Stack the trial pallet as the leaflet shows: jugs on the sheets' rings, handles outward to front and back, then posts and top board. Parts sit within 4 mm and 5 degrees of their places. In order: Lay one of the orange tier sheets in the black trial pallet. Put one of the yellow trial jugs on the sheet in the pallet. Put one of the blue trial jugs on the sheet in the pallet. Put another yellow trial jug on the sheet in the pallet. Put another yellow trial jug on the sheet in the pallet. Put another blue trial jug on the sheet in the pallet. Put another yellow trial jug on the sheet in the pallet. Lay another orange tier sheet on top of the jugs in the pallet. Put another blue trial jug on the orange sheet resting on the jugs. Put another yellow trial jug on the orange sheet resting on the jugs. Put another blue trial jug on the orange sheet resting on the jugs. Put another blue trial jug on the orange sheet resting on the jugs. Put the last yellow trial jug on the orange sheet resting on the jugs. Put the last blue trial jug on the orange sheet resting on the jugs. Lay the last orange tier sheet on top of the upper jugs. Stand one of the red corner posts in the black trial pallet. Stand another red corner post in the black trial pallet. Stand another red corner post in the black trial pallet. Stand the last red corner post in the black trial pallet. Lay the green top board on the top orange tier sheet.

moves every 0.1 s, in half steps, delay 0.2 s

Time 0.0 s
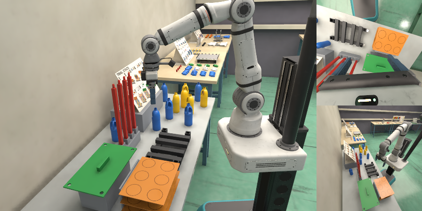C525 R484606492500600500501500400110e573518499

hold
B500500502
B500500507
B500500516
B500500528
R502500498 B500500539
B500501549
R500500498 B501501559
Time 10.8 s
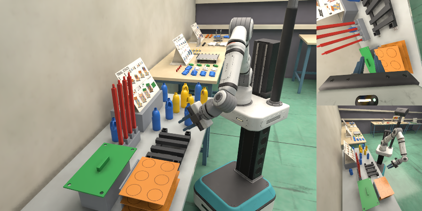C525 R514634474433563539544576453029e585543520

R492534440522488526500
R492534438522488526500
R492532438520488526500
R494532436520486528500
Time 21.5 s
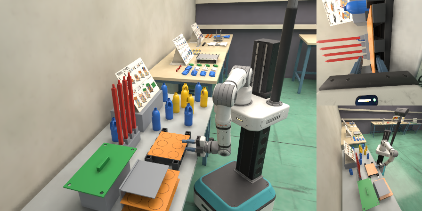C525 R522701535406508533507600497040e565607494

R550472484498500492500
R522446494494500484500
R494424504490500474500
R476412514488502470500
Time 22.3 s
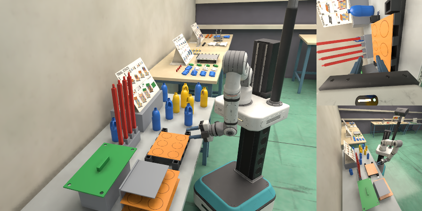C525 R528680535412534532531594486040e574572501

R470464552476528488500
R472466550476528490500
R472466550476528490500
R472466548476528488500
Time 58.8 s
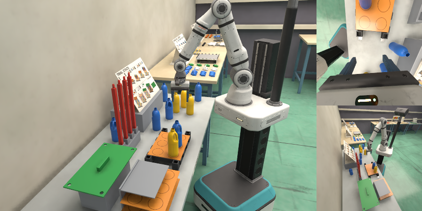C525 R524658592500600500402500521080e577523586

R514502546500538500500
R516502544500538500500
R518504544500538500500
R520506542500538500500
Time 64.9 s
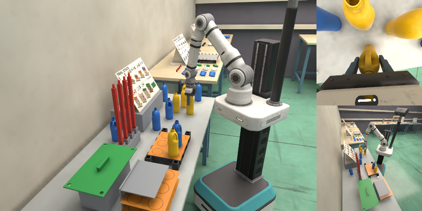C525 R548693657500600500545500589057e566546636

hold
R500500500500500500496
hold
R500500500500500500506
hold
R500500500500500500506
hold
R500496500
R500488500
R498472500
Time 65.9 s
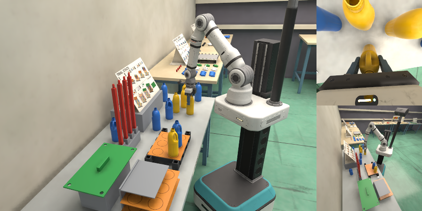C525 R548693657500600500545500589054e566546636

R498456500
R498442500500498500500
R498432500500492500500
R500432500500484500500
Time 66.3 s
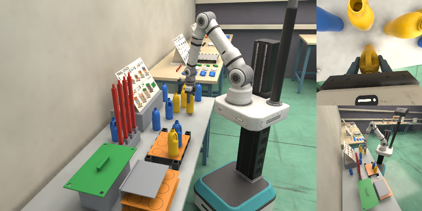C525 R548687657500600500545500589054e570540631

R502440498500476500500
R502448498500468500500
R500450498498464498500
R500452498498462498500
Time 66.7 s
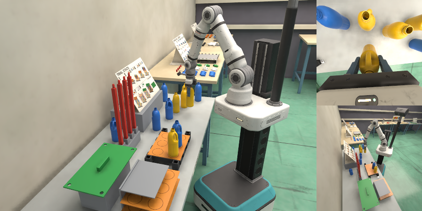C525 R548673657500600500532500595054e577532623

R500452500500462500500
R500452498500462500500
R498452492500462500500
R496454486500462500500
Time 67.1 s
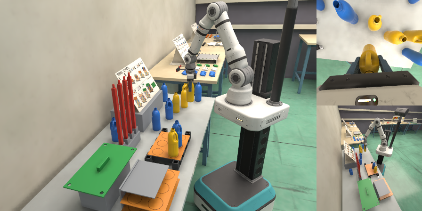C525 R548665657500600500509500600054e581528618

R496456480500464500500
R494456476500464500500
R494458476500462500500
R494460476500462500500
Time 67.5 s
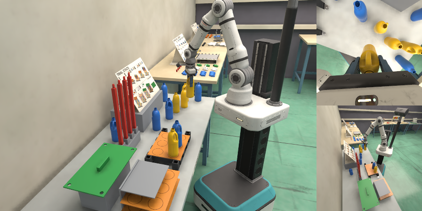C525 R548655654500600500482500598054e586524611

R492462474498462500500
R488470468498462500500
R484484464500462500500
R482496458500464500500
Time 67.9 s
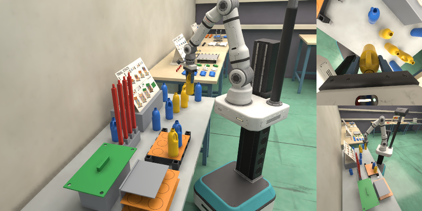C525 R546646649500600500456500590054e591521604

R482498456500464500500
R482500454500462500500
R482502454500462500500
R480502456498462500500
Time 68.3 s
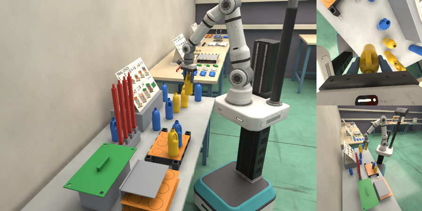C525 R543644641500600501434500575054e592520599

R480500456498462500500
R480500454500464500500
R480502454500464500500
R480502454500462500500
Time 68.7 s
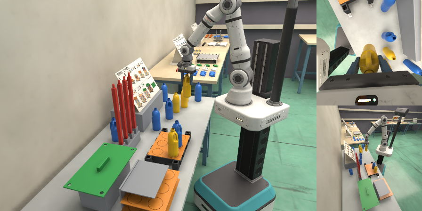C525 R539645632500600500416500554054e592519596

R480502456498462500500
R482500454498462500500
R480500454498464500500
R480500456500464500500
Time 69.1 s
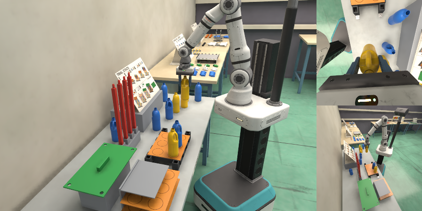C525 R535645623500600501404500529054e591519593

R480502456500462500500
R482502454500462500500
R482502454498462502500
R484502454498462502500
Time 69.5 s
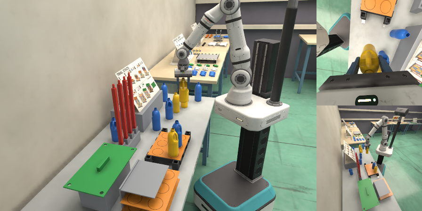C525 R531645613500600501400500503054e590519590

R488502454500462500500
R492504452500464500500
R496506452500464500500
R498506452498462500500
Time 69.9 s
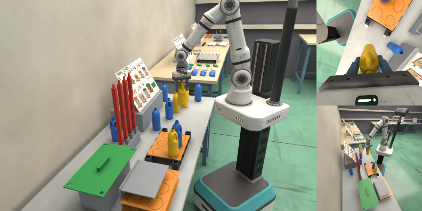C525 R527646604500600501403500475054e589519588

R498506452498462500500
R498508452500462500500
R498510452500464500500
R498508450500462500500
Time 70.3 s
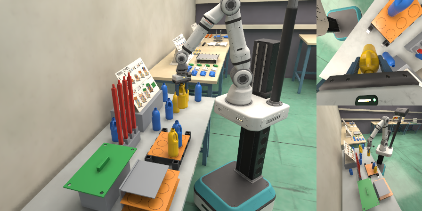C525 R526647594500600500413500450054e588519585

R498508452498462500500
R498506452498462500500
R500506454500464500500
R500506452500464500500
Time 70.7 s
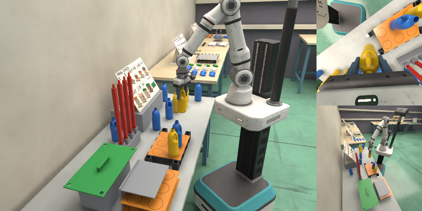C525 R526649584500600501430500429054e586520582

R500508450500462500500
R496514450498464500500
R492524452498470500500
R488544450500478500500
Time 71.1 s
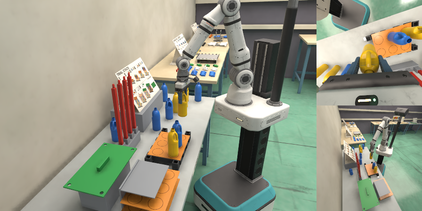C525 R525650574500600501451500413054e585520579

R484564448500488500500
R486578454
R490580470
R494574484
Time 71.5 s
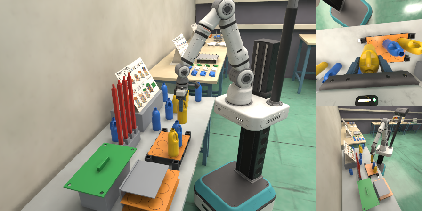C525 R523659563500600501467501406054e575524574

R496564494
R498548498
R500532502
R500516502
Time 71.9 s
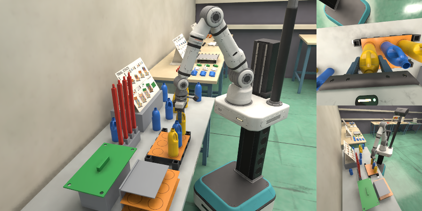C525 R521676559500600500467500406054e558533568

hold
hold
hold
R500502500
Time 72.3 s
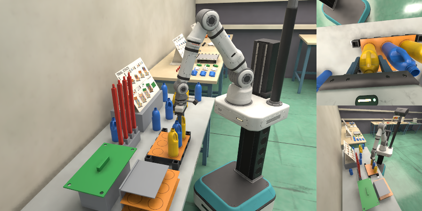C525 R521679559499600500467500406054e556535567

R500504500
R500506500
R500508500
R500508500
R500504500500500500517
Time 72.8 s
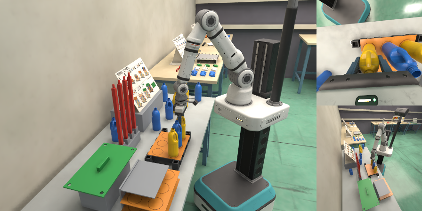C525 R521680559500600500467500406054e555535567

R500504500
hold
hold
hold
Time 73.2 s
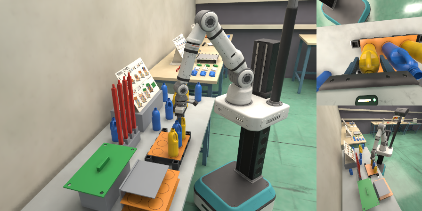C525 R521681559500600500467500406067e555536567

hold
R500488500
R498476500
R498458500
R498442502
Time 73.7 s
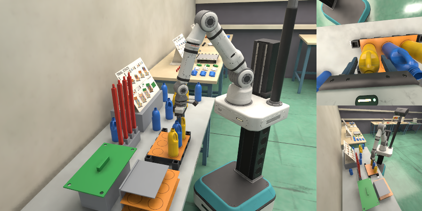C525 R521680559500600500467500406071e556535567

R500422506
R502414514
R506426538
R510446566500502500509
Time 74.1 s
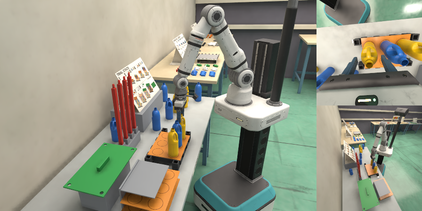C525 R521669559499600500467500406071e565529570

R514466590500506498500
R516480602500508498500
R514494604502506500500
R514502604502506500500
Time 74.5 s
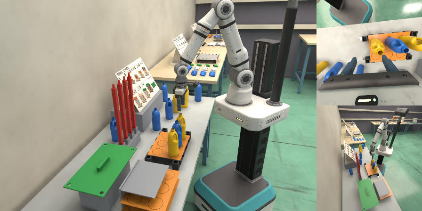C525 R523657571499600500465499406080e577523578

R514502606502506500500
R514502608502506500500
R514502608502506500500
R516504608502506500500
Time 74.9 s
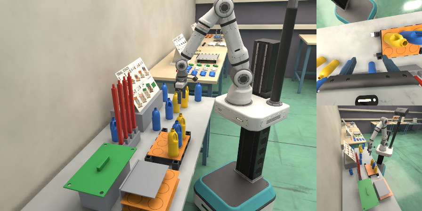C525 R526656593500600499461499408080e580522586

R516504608502506500500
R516506608502506500500
R516506608502508500500
R514508608502508498500
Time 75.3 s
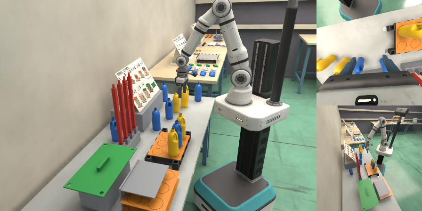C525 R529656615499600500457499410080e580522595

R516510606502506498500
R518512604502506500500
R518510606502506500500
R518508606502506500500
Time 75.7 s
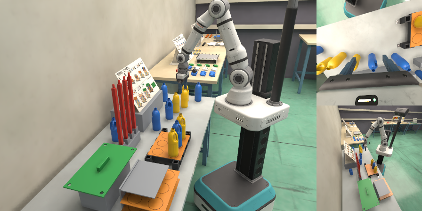C525 R533658639500600500452500412080e579526608

R516508606502506500500
R516510606500506500500
R516512608500506500500
R516510610502506498500
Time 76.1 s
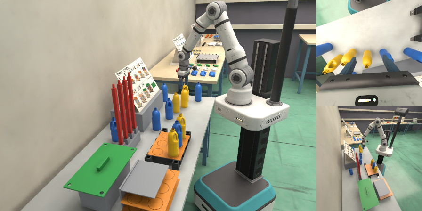C525 R536659658499600500448499414080e578528616

R514508608502508498500
R514506604502508500500
R514508604502506500500
R518512604502506500500
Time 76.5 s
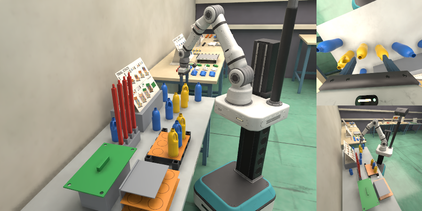C525 R539661680500600500444500417080e577535629

R516520598500506500500
R516530590500506500500
R512534574502504500500
R512532558
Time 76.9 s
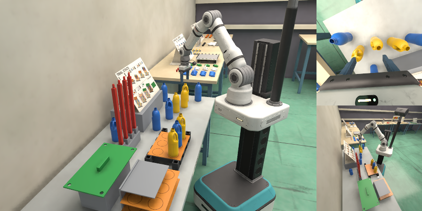C525 R543664702500600500441499420080e578543641

R508524540502502500500
R506516526
hold
R500502502
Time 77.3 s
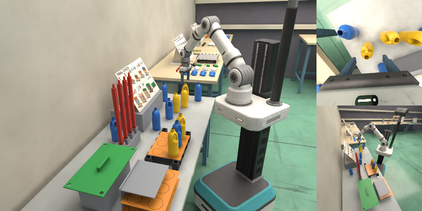C525 R545670714500600500439500421080e578552650

hold
R500500500
hold
R500504500
